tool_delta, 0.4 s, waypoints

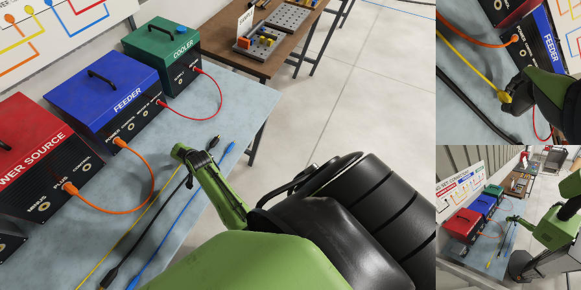R -133 757 412, 11 91 40, -87 -10 48, 18, tips 15 30 124, 23 63 125, 7 63 125, -10 42 57. Base. Head -33 58. Camera 800, 0 85 53, 100 0 0

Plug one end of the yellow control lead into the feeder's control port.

R493460470499497502485t504535484i498481493m499482492r500501499 B500500500
